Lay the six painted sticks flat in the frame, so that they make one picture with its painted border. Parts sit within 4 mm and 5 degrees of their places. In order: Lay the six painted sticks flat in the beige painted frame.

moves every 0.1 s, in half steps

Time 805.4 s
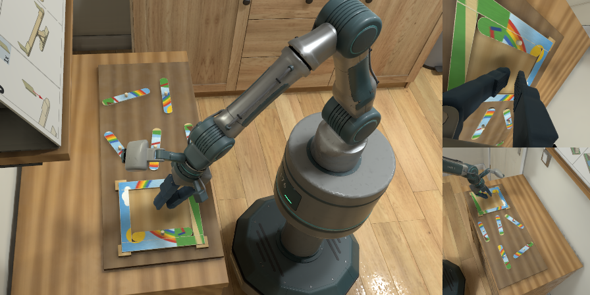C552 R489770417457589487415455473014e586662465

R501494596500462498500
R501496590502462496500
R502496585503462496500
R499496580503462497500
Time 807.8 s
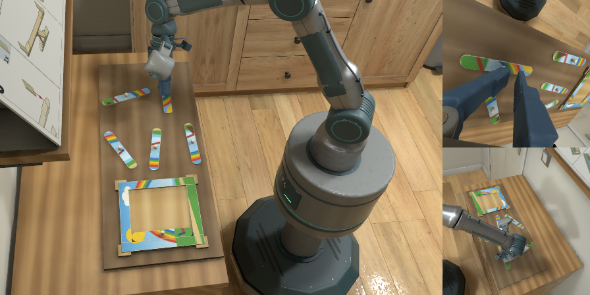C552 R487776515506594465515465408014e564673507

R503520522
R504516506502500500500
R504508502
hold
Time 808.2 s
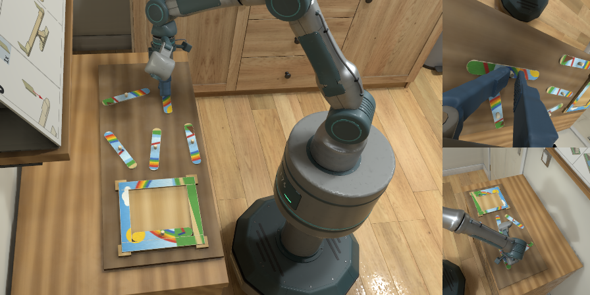C552 R487779517506594466515465407014e562674508

R502498498
R502498498
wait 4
R504496496
hold
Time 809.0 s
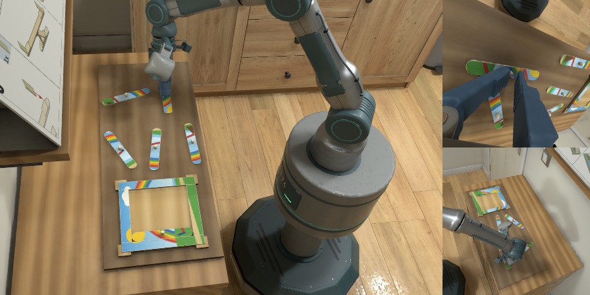C552 R487779516506594466515466407014e562674508

hold
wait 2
R502500500
hold
R502502500
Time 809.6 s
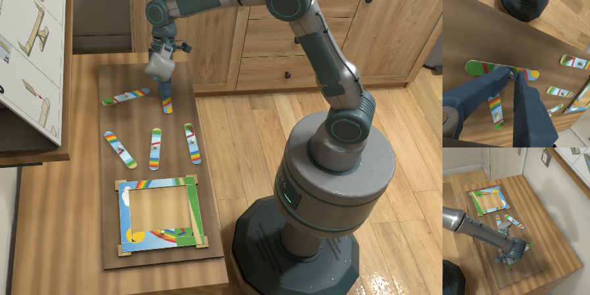C552 R487779516506594466515466407014e562674508

R504502500
R504504500
R504504500
R502504498
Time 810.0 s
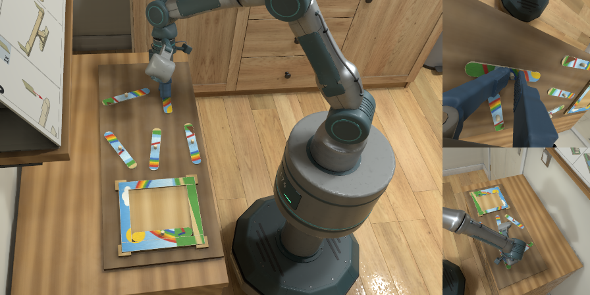C552 R487781516506594466515466407014e562675508

R502502498
R502500498
R504500500
R504500500
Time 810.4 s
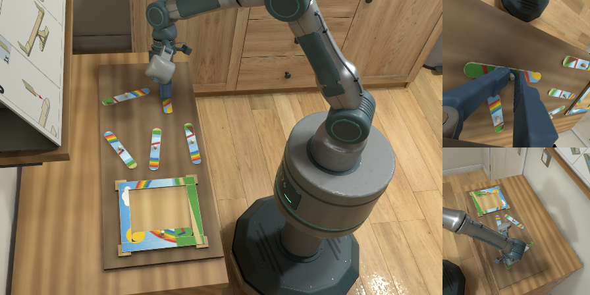C552 R487781516506594466515466407014e562675508

R502500500
R502500498
R502500498
hold
R502498500
R504500500
hold
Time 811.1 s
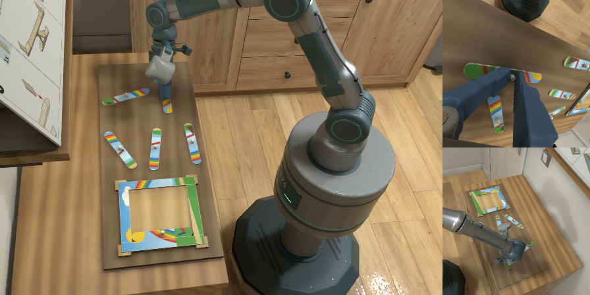C552 R487782516506594466515466407013e562675509

R502498500
hold
hold
R504498498
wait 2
R502498498500500500495
hold
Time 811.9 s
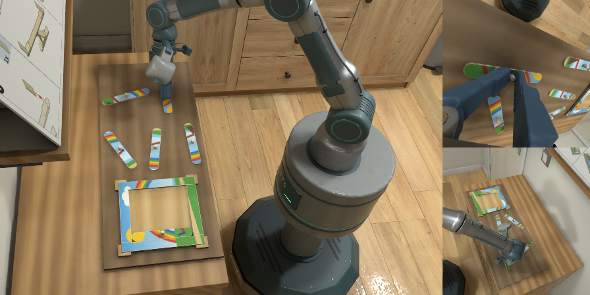C552 R487782516506594466515466407010e562675508

hold
hold
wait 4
R504492500
R504486498
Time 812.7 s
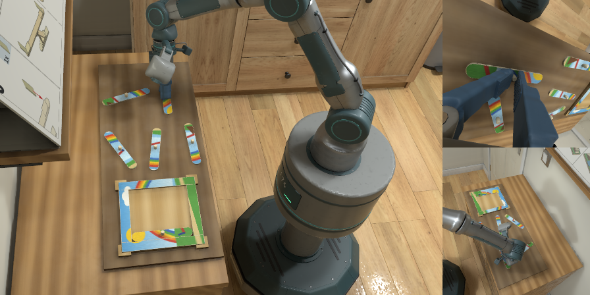C552 R487781516506594466515466407008e562675508

R504478494
R502470486
R503464466500504500500
R504462444500512500500
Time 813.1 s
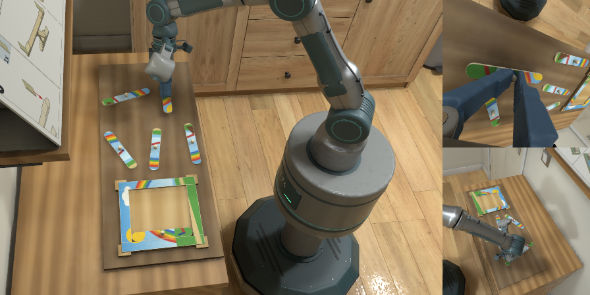C552 R488776512505594466514466407008e564673507

R506468420500522500500
R506476407498530500500
R504484405498536500500
R501486411498536500500
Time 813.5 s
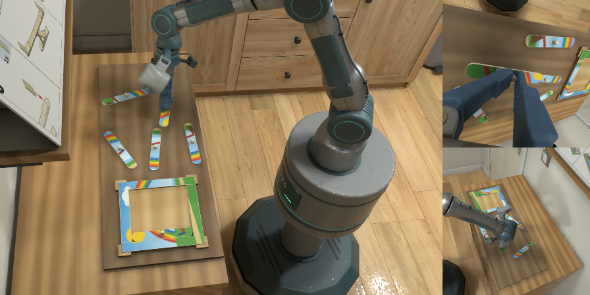C552 R488772494498594466493466406008e570667499

R503488417496538501500
R505490421496536501500
R507492424496536501500
R505492425499536503500
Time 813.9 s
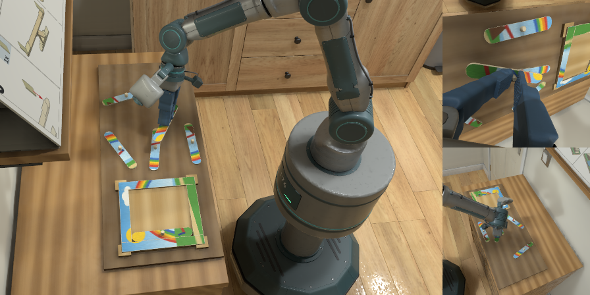C552 R488771479489593466470464412008e577663492

R504494427499538503500
R503492430498538501500
R502494432497536502500
R503494435497536503500
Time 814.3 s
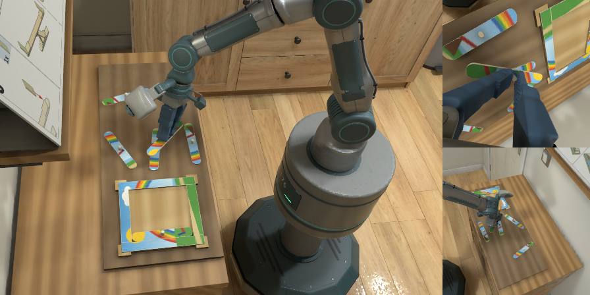C552 R489770465480593469449463423008e582661486

R503494434499536501500
R502494432499536501500
R502498430499536502500
R502498431498538503500
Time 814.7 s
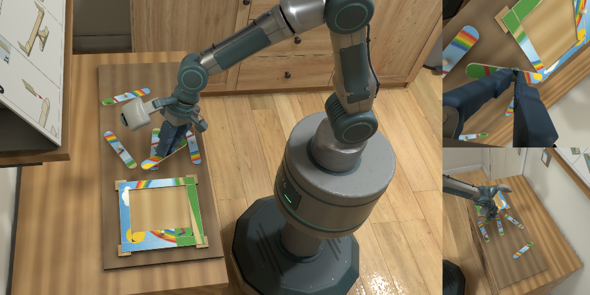C552 R489770451472593475431462438008e586659481

R502498431498538503500
R502496429499536502500
R504498425499536502500
R504498423499538502500
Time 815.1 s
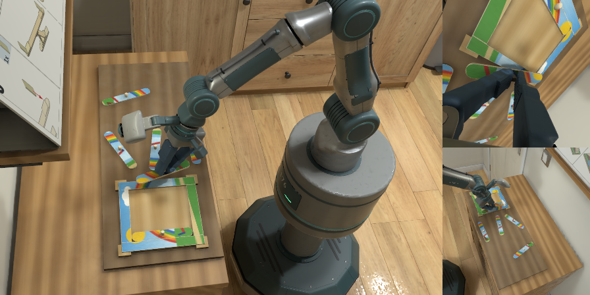C552 R489770437465592482418461458008e587659476

R507500419499538502500
R506500415498536502500
R505504408498534502500
R504508404498528502500
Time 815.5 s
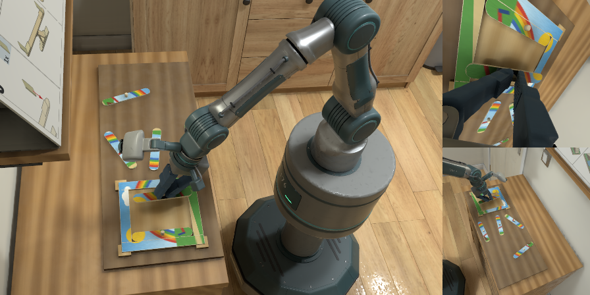C552 R489771419461592491411460479008e586661467

R504514414500518502500
R502518432
R502518458
R503516478
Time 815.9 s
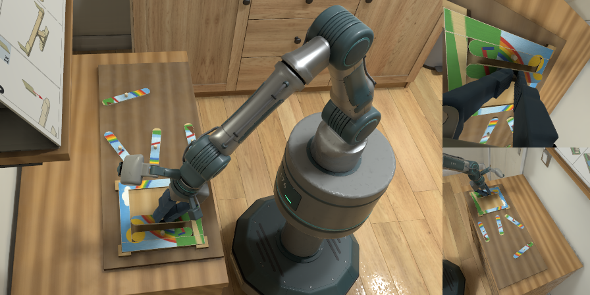C552 R490775406460591494410459484008e582665458

R502512494
R502508500
hold
hold
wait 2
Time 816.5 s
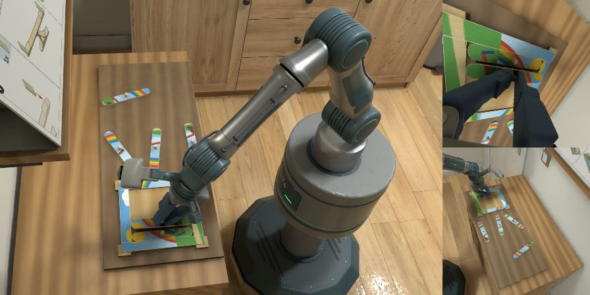C552 R490776406460591493410459484008e581666457

R500498504
R500498506
hold
hold
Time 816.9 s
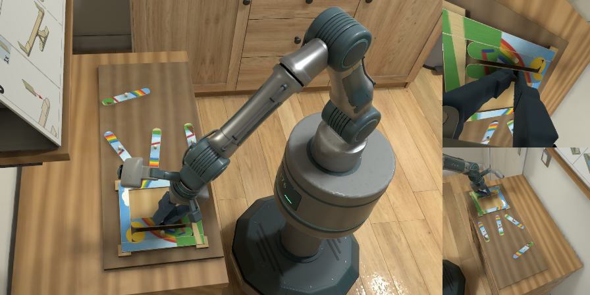C552 R490776406460591493410459484008e581666458

hold
R500498500500500498500
R500502500500500496500
R500506502500502494500
R502508502502500494500
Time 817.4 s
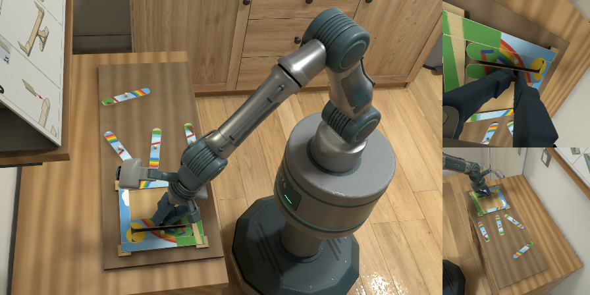C552 R489777406462592493409462484008e580666457

R502508502502500496500
R502506502
R502502502500500498500
hold
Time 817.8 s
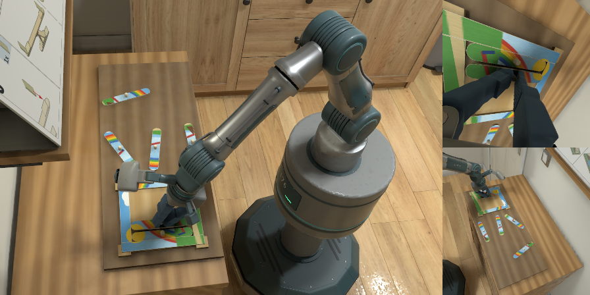C552 R490779406464593494408464484008e578667456

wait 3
R502498502
hold
R502500502
R502502502
R502502500
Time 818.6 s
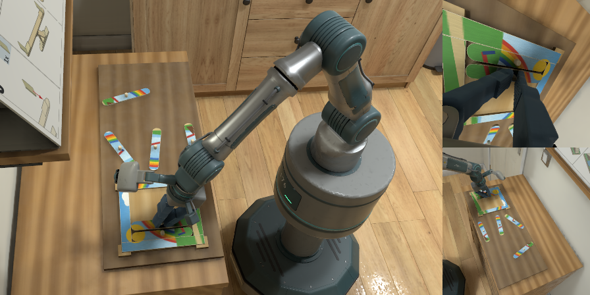C552 R490779406465593494408464484008e578667456

R502500500
R502498498
R502500498
hold
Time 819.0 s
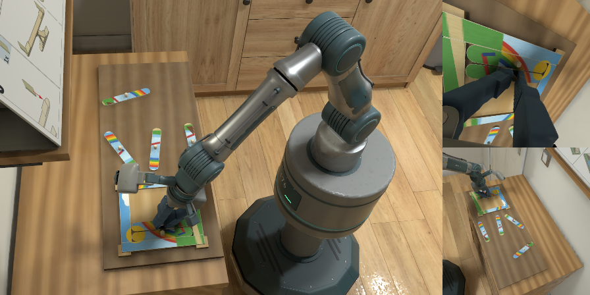C552 R490780406465593494408464484008e578668456

R502498500
R502498500
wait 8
R502498502500500500506
hold
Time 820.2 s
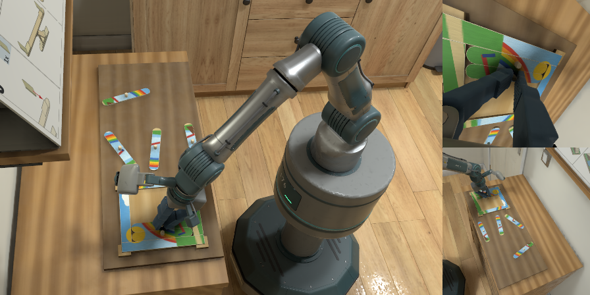C552 R490780405465593494408464484008e578668456

R502496502
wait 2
R500496502
hold
R500494502
R502492502
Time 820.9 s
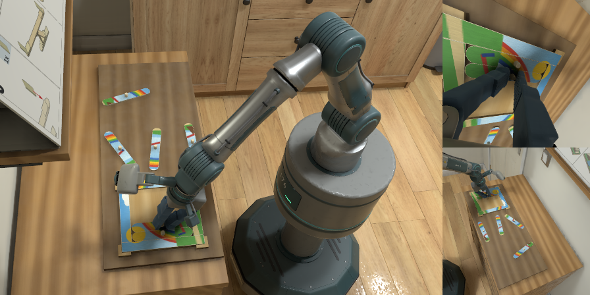C552 R490780405465593494408464484014e578668456

R502490500
R502490500
R500488502
R500484502
